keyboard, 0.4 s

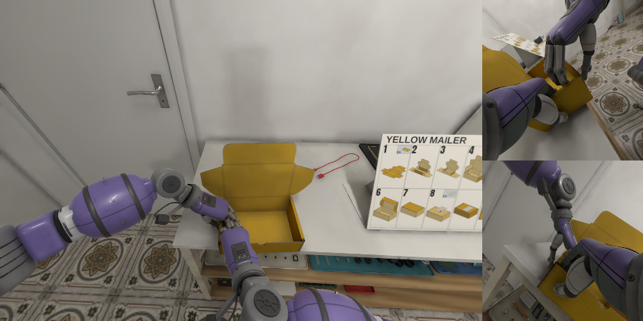R -32 498 220, -13 88 45, -24 -47 85, 31, tips 15 24 125, 21 70 126, 4 70 126, -12 70 122. L -69 529 286, 4 100 2, -100 4 2, 9, tips 15 -47 123, 21 -69 125, 4 -72 125, -13 -69 121. Base. Camera 1314, 0 66 75, 100 0 0

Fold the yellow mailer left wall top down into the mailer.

R> d10 r33 s5 z25 thumb 0 -13 0 index 0 13 0 middle 0 12 0 ring 0 13 0 L> z2 thumb 0 3 1 index 0 -3 0 middle 0 -1 0 ring 0 -2 0
